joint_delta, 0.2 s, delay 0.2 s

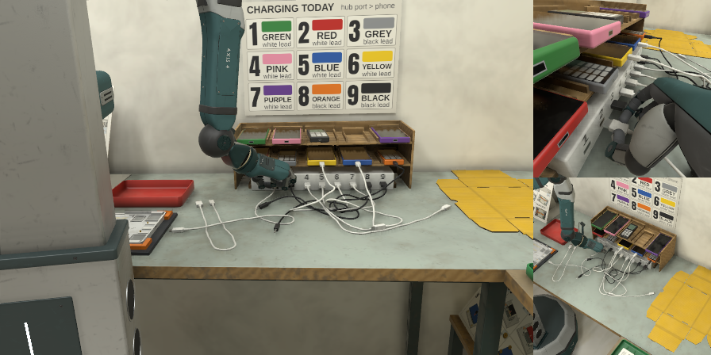R joints 66 67 120 -58 51, 296 -436 833, 58 -15 -80, -24 -97 1, 4, tips 18 33 106, 20 59 108, 7 45 63. Torso joints 766. Base. Camera -741 -264 1178, 95 -14 -29, -15 -99 -3

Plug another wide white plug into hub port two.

R492501488510493496t501518489i502482488m500500500 B500500501
